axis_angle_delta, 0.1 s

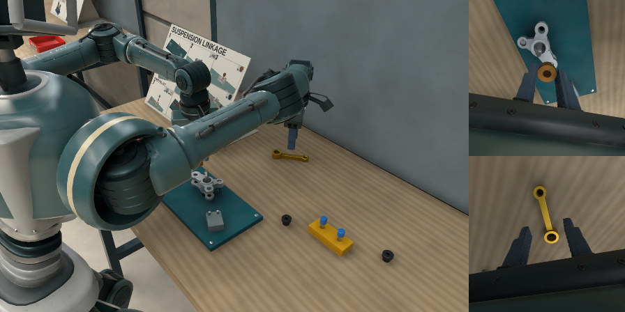R 624 -212 68, 0 0 -100, -92 -38 0, 48. L 345 -100 127, 0 0 -100, -70 72 0, 27. Base. Camera -222 -638 687, 65 49 -59, 60 -80 -1

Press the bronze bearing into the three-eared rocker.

right position: 0.0 0.0 0.0
left position: 0.1 -1.8 -0.6; rotation: -0.87 -0.49 -0.08 0.3; gripper: 0.0
base: 0.0 0.0 0.0
